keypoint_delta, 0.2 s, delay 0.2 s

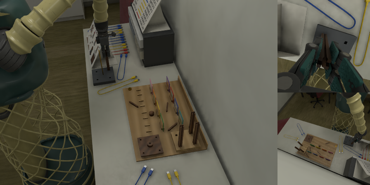R -268 1082 1500, 0 100 -1, 20 -1 -98, 17. Base. Camera 2068, -3 70 72, 100 5 0

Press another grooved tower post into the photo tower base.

R500499500495501515501500485 B500500500
